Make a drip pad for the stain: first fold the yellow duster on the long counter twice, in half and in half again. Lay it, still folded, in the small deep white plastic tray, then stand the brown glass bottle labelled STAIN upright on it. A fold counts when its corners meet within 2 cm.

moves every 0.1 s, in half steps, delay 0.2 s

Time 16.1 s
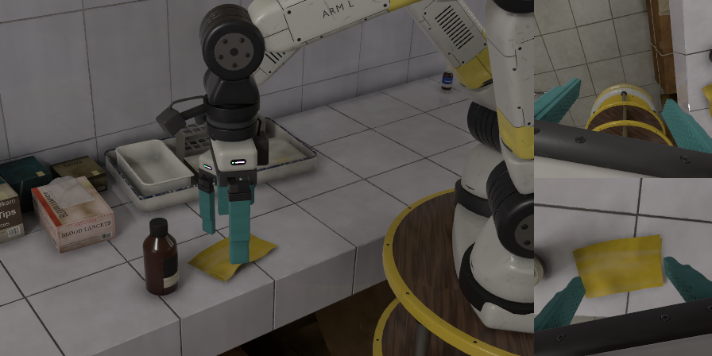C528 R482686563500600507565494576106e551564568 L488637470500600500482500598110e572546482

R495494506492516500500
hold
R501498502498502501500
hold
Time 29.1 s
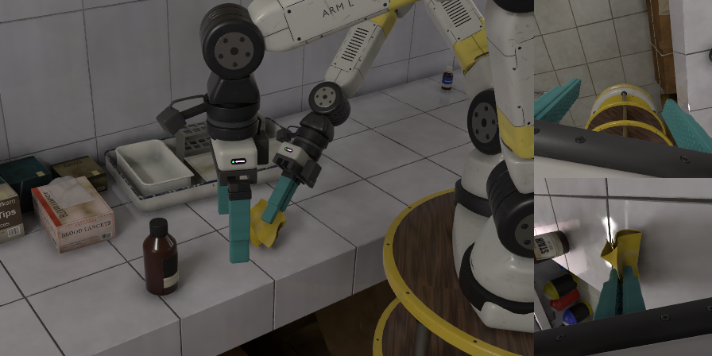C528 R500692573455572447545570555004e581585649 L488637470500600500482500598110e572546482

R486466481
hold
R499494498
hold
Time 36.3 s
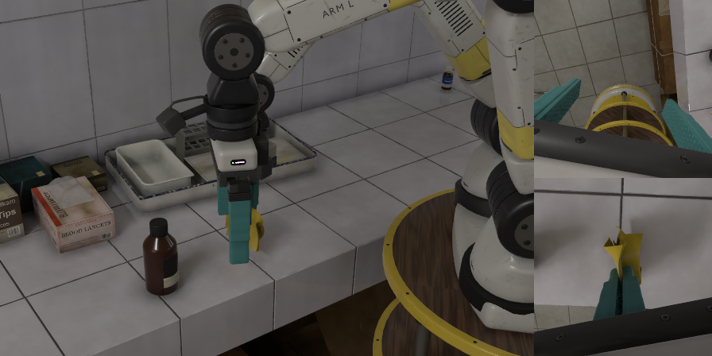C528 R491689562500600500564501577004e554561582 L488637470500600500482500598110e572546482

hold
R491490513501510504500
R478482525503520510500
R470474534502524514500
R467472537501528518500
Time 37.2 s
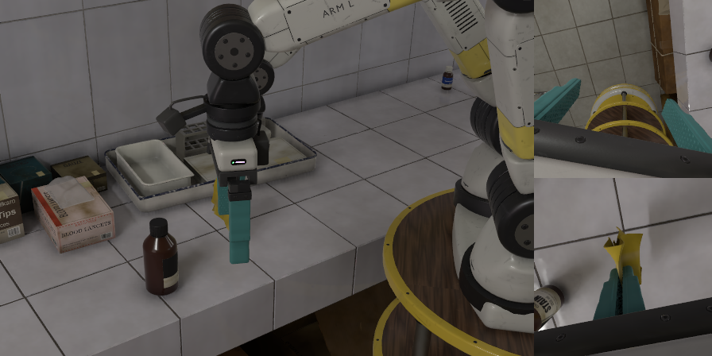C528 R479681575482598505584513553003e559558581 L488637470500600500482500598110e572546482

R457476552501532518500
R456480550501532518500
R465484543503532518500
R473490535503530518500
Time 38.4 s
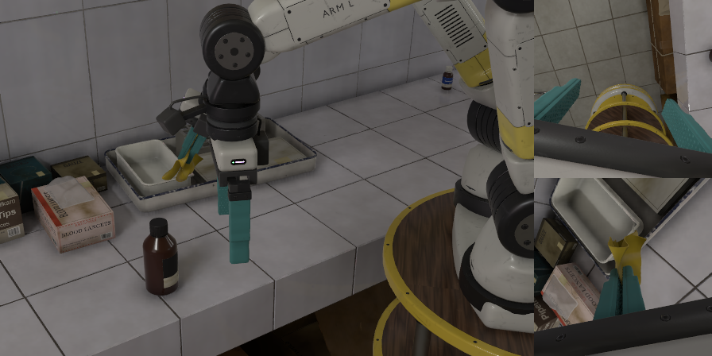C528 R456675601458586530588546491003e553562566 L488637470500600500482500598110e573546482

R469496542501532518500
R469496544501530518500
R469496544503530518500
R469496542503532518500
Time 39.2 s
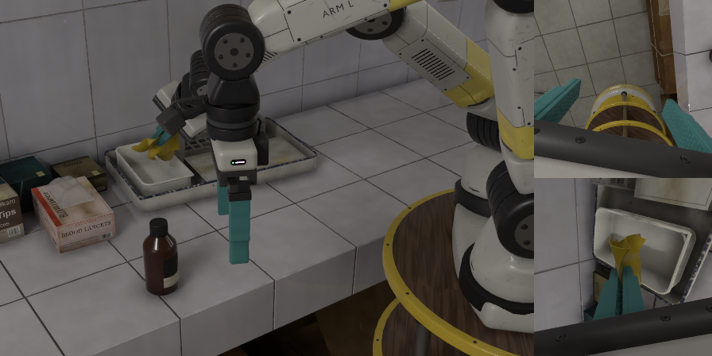C528 R441673620456572554559568457003e539580549 L488637470500600500482500598110e573546482

R473496543501530518500e464558490
R476496538503528516500
R480498531504522513500
R486498523501516510500
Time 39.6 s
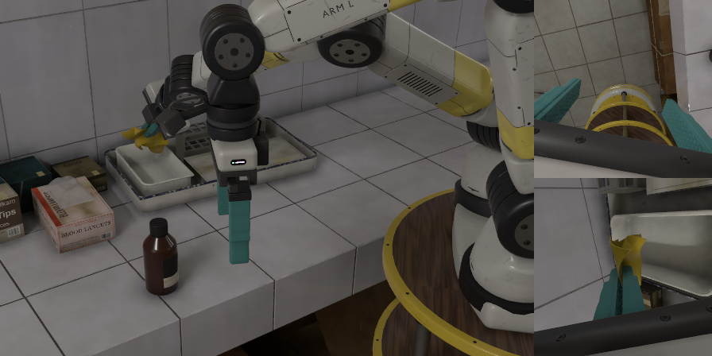C528 R435673629461567564539575446003e532591547 L488637470500600500482500598110e573546482

R494498514500510506500
hold
hold
hold
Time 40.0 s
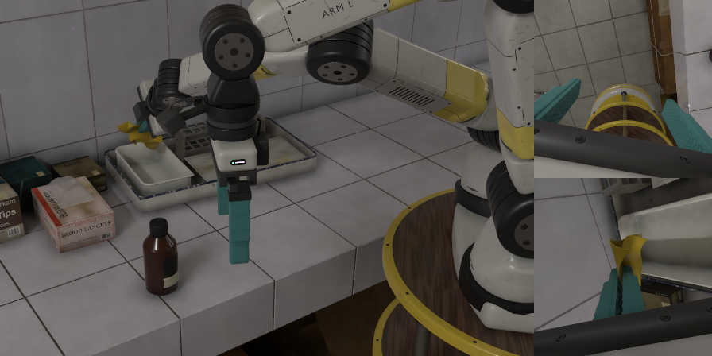C528 R432673632463564567531577444003e529596547 L488637470500600500482500598110e573546482

hold
hold
hold
R503498503
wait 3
R503520512
R504540522e482538501
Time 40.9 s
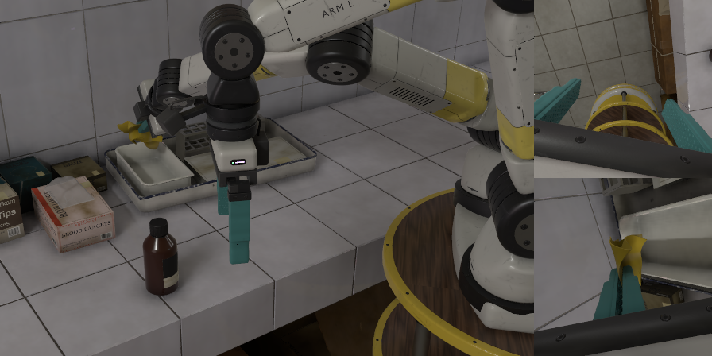C528 R432673633463564567531577444003e529596547 L488637470500600500482500598110e573546482

R504550528e477546500
R503550526
R504552522
R506554513
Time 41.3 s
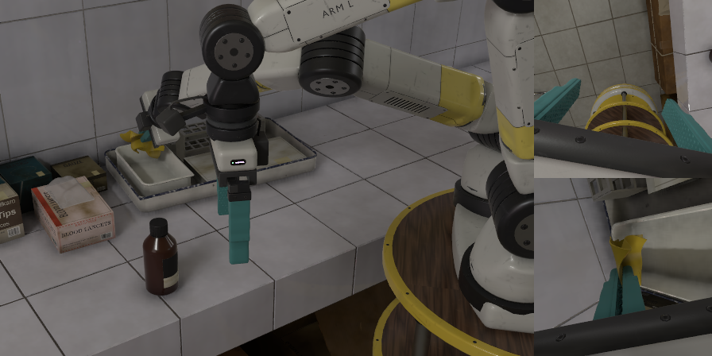C528 R433683638463564567531577444003e525603548 L488637470500600500482500598110e573546482

R510552497
R514550483e495540474
R521542471e500534465
R523534464e505528459
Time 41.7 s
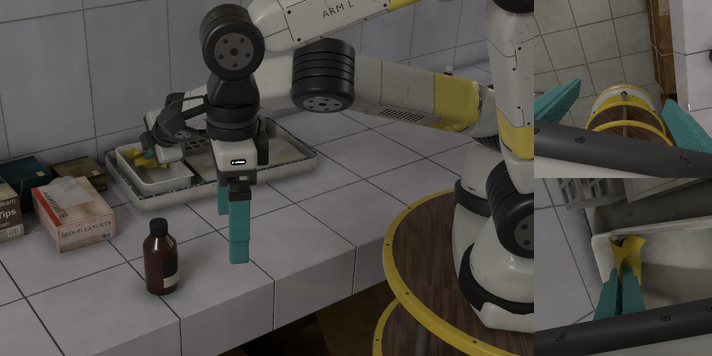C528 R434695637463564567531577444003e523611546 L488637470500600500482500598110e573546482

R520526467e506524463
R516520477e505520474
R511512488e501512489
Re498506501
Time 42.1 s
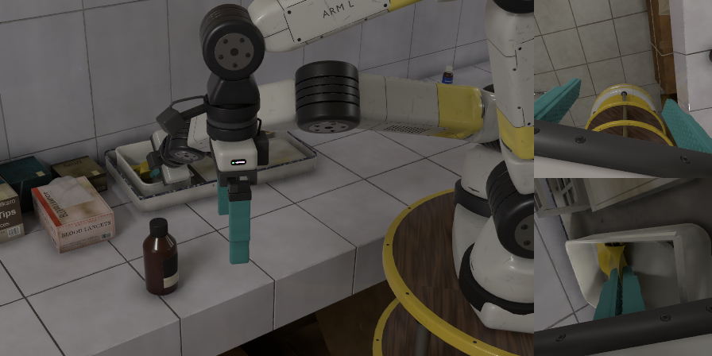C528 R438701631463564568531577444004e525616537 L488637470500600500482500598110e573546482

hold
R504504501
R504504501498500499518
R503500503497498497500
R502496508497498497530
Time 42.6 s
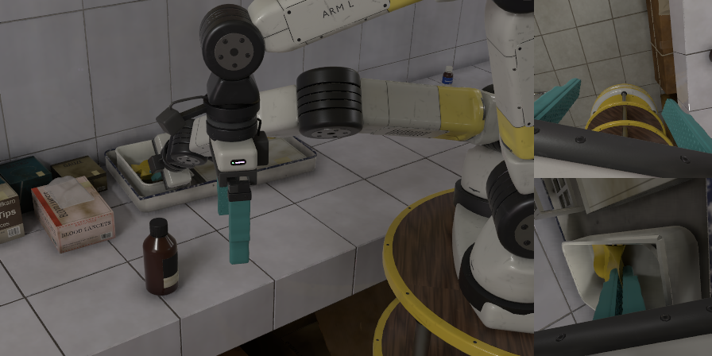C528 R438701630462563568530577444004e525616536 L488637470500600500482500598110e573546482

R500494508
R501492504498500499526
R509490489
R516486477
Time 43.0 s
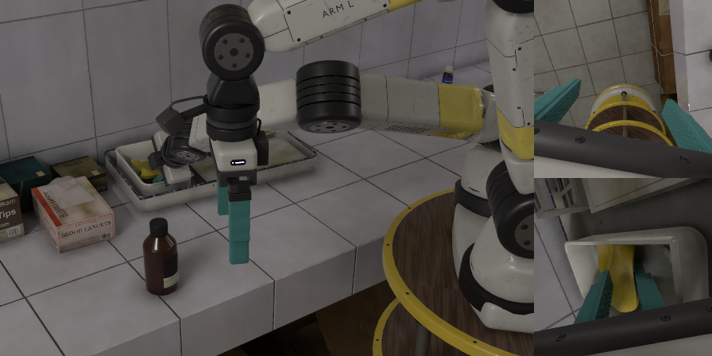C528 R438700631463565567532576444036e525614538 L488637470500600500482500598110e573546482

R522472467
R524460462500500500504
R522442467
R516428477499500498535
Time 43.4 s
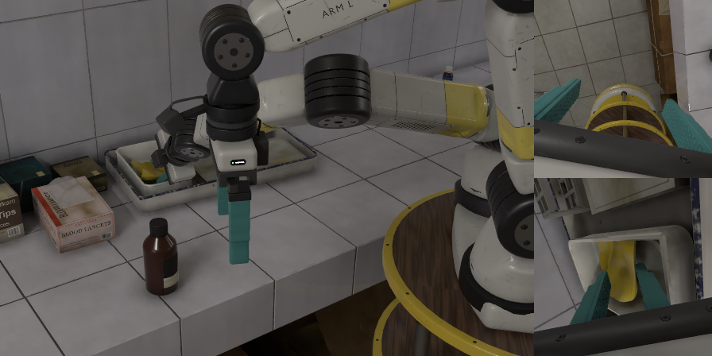C528 R442694624462565566532576444040e530608532 L488637470501600500482500598110e573546482

R507424494
R500430506500502500539
R497444511
R497458511500500500500
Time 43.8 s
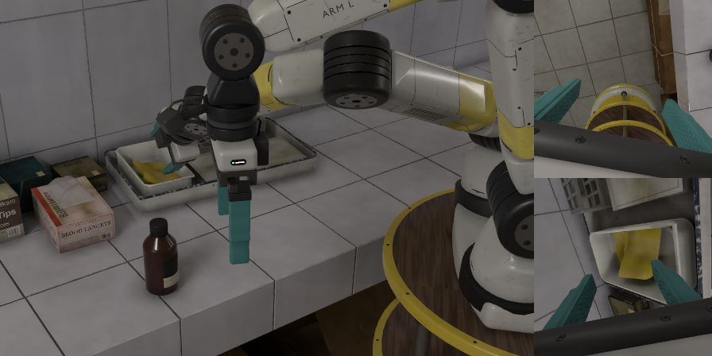C528 R443677622463565566532576443100e535598531 L488637470500600500482500598110e573546482

R498476509
hold
hold
R502498501
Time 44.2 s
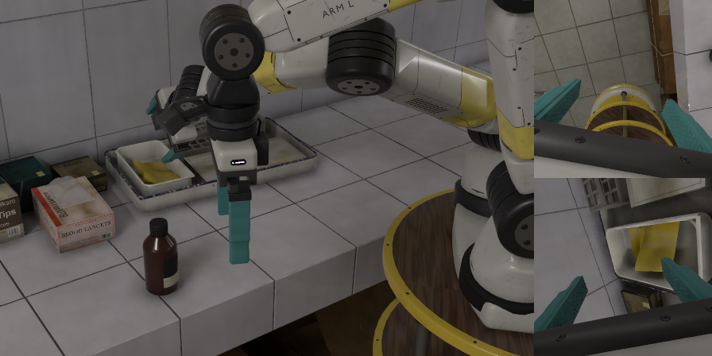C528 R442673623463565566532576443100e536595533 L488637470500600500482500598110e573546482

R502500501498500501487
R497514503490500495500
R493528504482500489472
R489534505475500486500
R488536501471500487473
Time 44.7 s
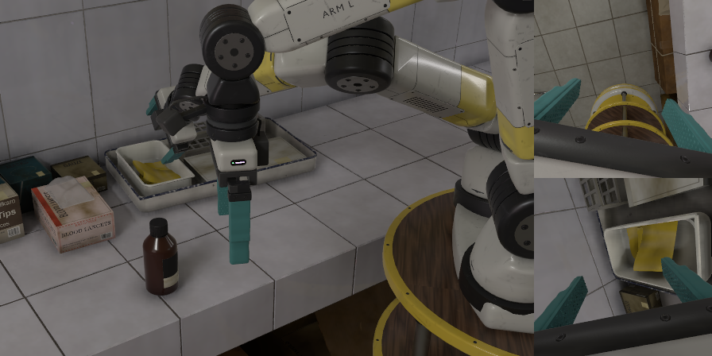C528 R442676623465569563534572440094e534593539 L488637470500600500482500598110e573546482

R488538501471500486500
R490538501473500485492
R492542502475500486500
R494548502478500490500
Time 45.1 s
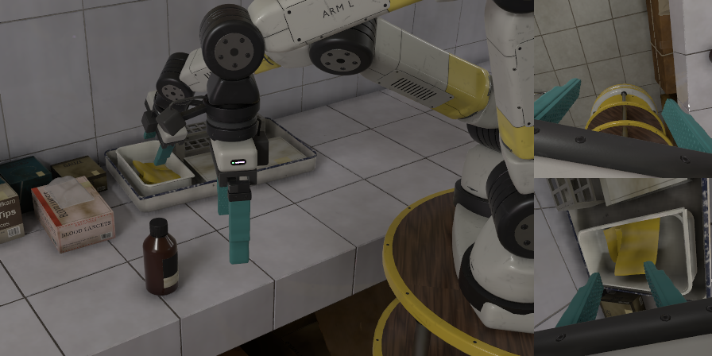C528 R438685623475585546542552425048e528593556 L488637470500600500482500598110e573546482

R497554503484500494500
R498554501489500497500
R502544499493498498500
R502532501495498497500
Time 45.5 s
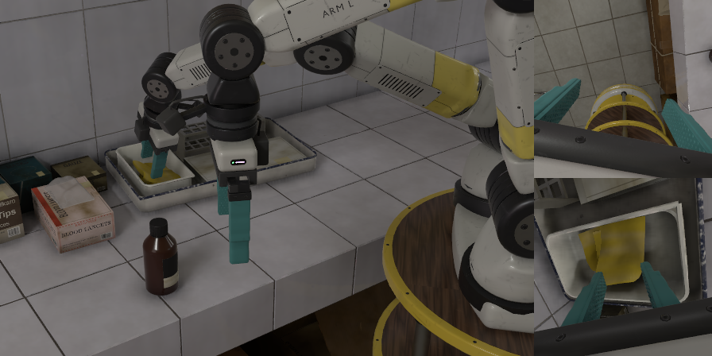C528 R437695624480591535544541420048e524599566 L488637470500600500482500598110e573546482

R502514501
R502504501
hold
hold
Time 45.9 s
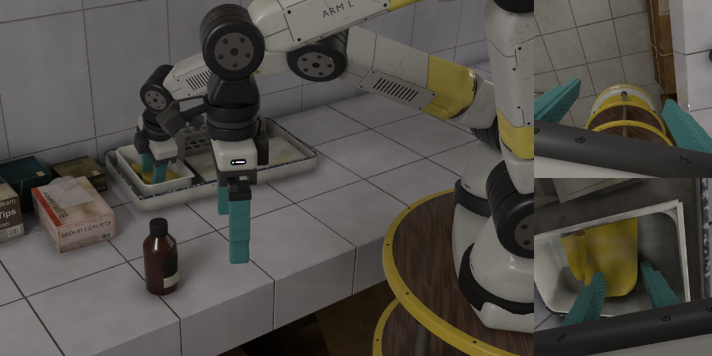C528 R437701624482593533545537419048e523602568 L488637470500600500482500598110e573546482

R502502501493502496494
R502506501483502492488
R501506504481500491500
R501504504483500490480
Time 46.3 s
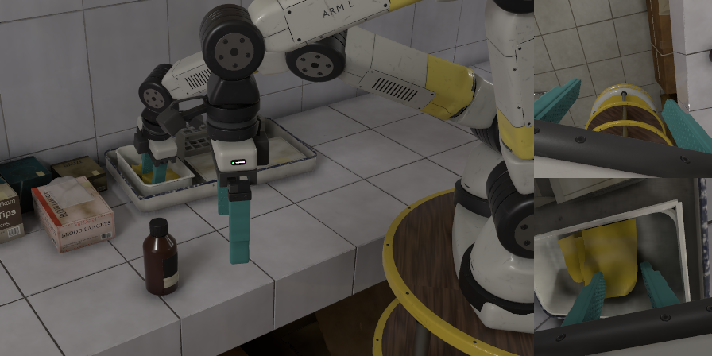C528 R437702624485595527546531417048e522603572 L488637470500600500482500598110e573546482

R499502502
R499500504498500499490
R500500506505500503490
R500498508510500507492
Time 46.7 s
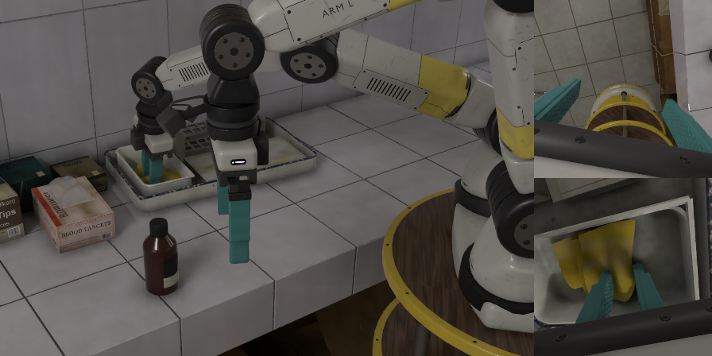C528 R436703624489597520547523415018e520607578 L488637470500600500482500598110e573546482

R500496506515500510500
R500496506520500511495
R497498505522500512495
R499498504525500514500
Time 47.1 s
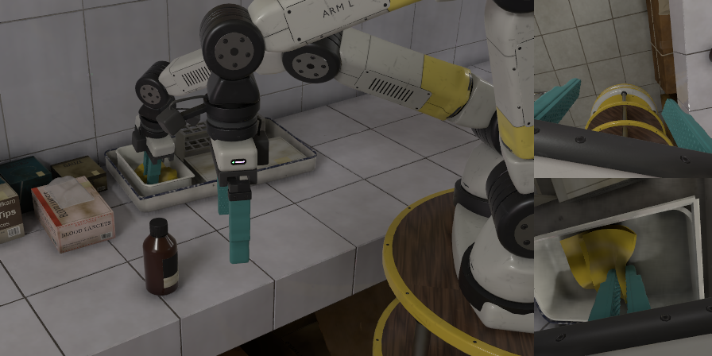C528 R436703626483594530545535418004e521604571 L488637470500600500482500598110e573546482

R500498506527500515500
R501496504525500514500
R501496502517500510500
R501496502512500507500
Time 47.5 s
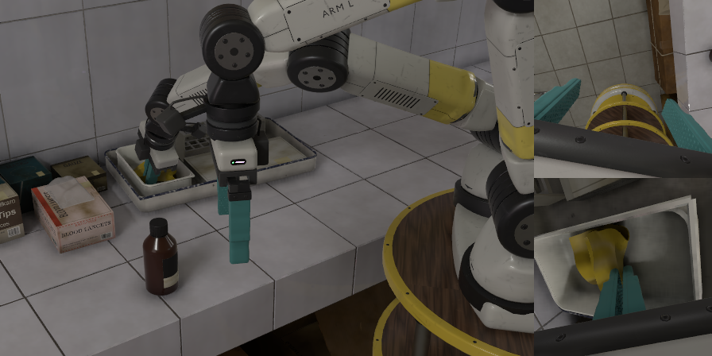C528 R435703627474584547541554426004e523605558 L488637470500600500482500598110e573546482

R501498504
hold
hold
R502498501
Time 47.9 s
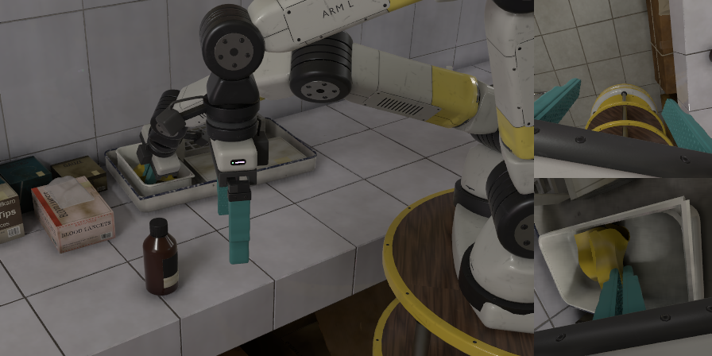C528 R435702627471581551539559429004e523606554 L488637470500600500482500598110e573546482

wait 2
R502480501
R501462502
R501446502
R502436501
R505430496497500497500
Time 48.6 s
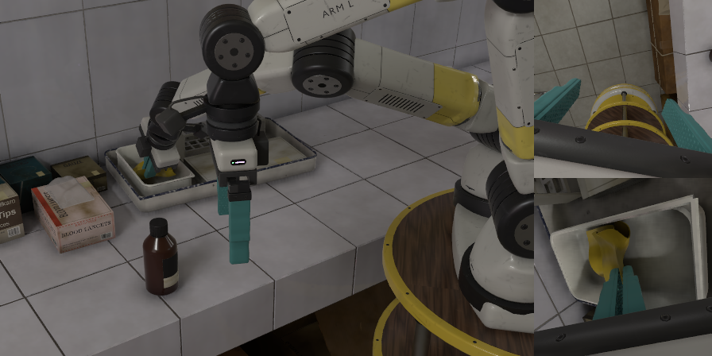C528 R435695627471581551539559429004e524602554 L488637470500600500482500598110e573546482

R508430491494500495500
R511432487493500496500
R513436482490500495500e518460520
R514444483490500495500e514468521
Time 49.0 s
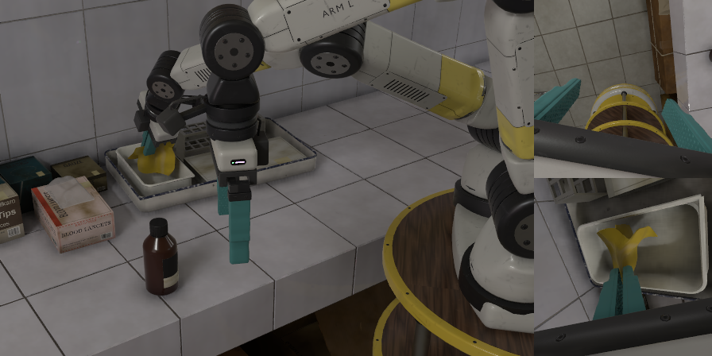C528 R436680625473583548541555427004e529593555 L488637470500600500482500598110e573546482

R511456488493500496500e510480514
R507476494e502492508
R503492497
hold
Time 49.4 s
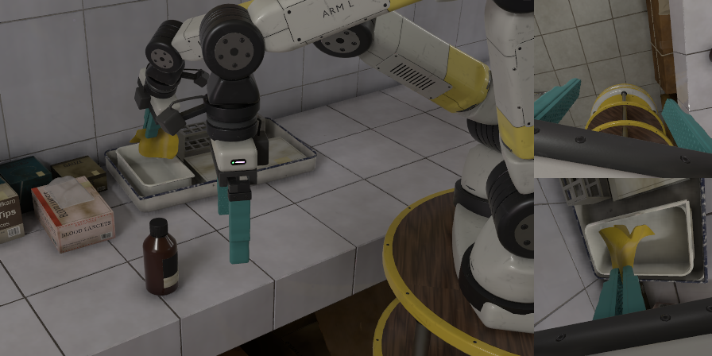C528 R438671622476587544542550425004e532587558 L488637470500600500482500598110e573546482

hold
hold
hold
hold
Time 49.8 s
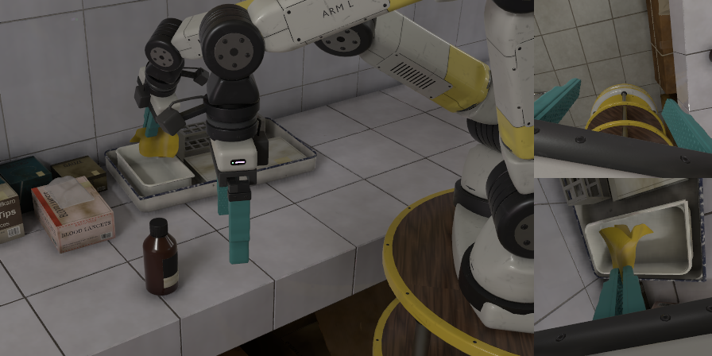C528 R438671622476587544542550424004e532587558 L488637470500600500482500598110e573546482

hold
hold
hold
hold
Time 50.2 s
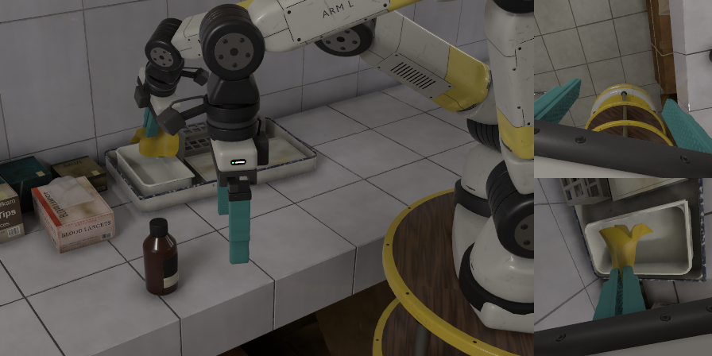C528 R438671622476587544542550424004e532587558 L488637470500600500482500598110e573546482

R511498488499490496500
R522498475498478494500
R528500467500472492500
R531500462499468490500
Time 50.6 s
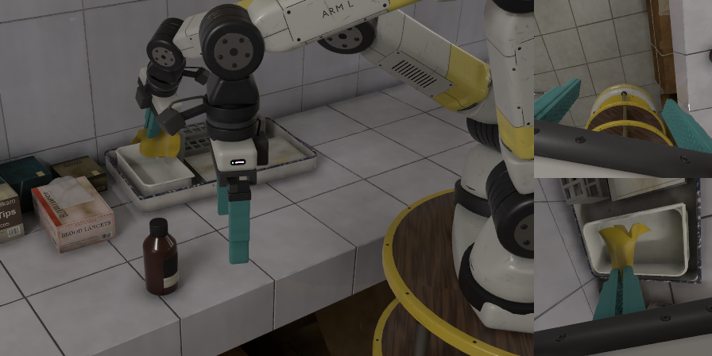C528 R440671619474588541552548429004e534583558 L488637470500600500482500598110e573546482

R532500460499466488500
R533498461499466488500
R534500459499466488500
R534500459499464488500
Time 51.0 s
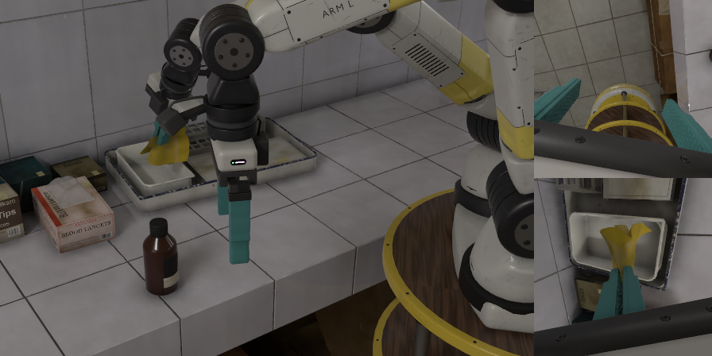C528 R446671611472590534570543443004e541575558 L488637470501600500482500598110e573546482

R535500461499464488500
R533500461497466488500
R532500460497466488500
R534500459499466488500
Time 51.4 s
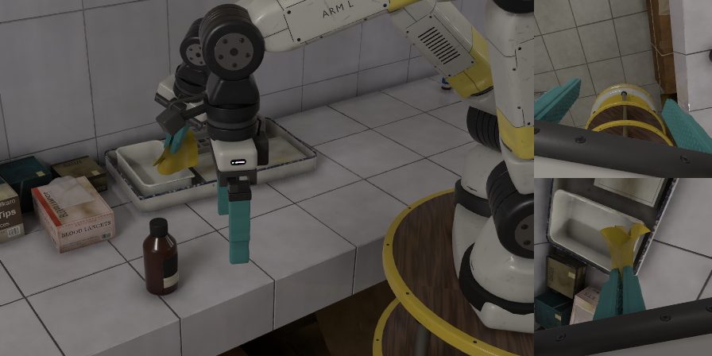C528 R453672602472592526586536464004e547568562 L488637470501600500482500598110e572546482

R534498459499466488500
R535498461499466488500
R535500463499466488500
R535500461499466488500
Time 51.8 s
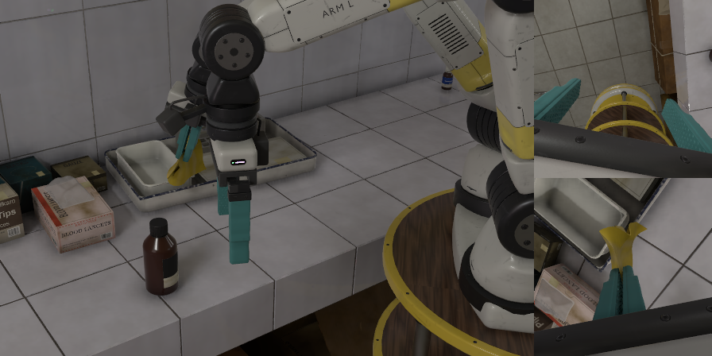C528 R460672593475595518595528488004e553563565 L488637470500600500482500598110e572546482

R533502463497466488500
R530500466497464488500
R527502471499464488500
R527502469499466488500
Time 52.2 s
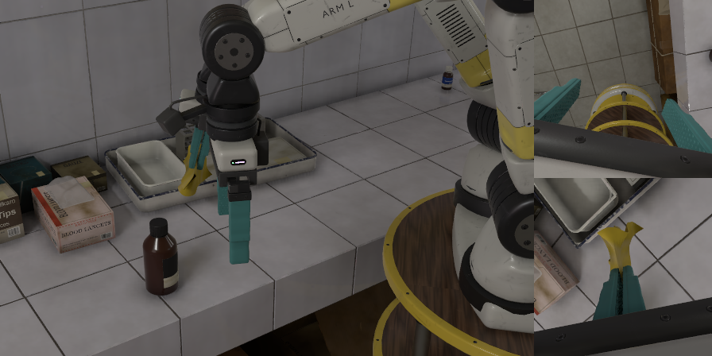C528 R467672584479597510597519514004e556560568 L488637470500600500482500598110e572546482

R533504463499466488500
R541506455499466488500
R544510452499466488500
R542510452497466488500
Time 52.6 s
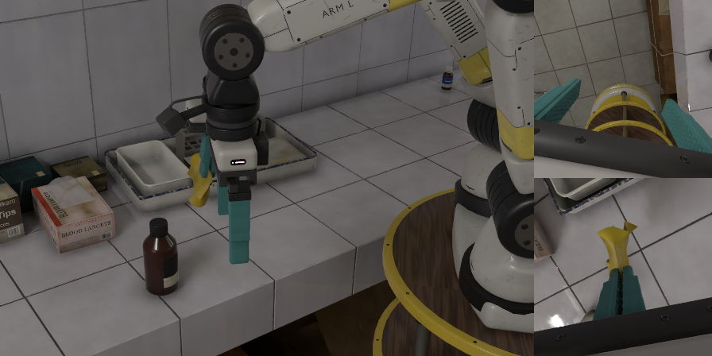C528 R473673576486599505591511539004e558558570 L488637470500600500482500598110e572546482

R540512457497466488500
R536512460499466490500
R535512463499466490500
R534510465499468490500
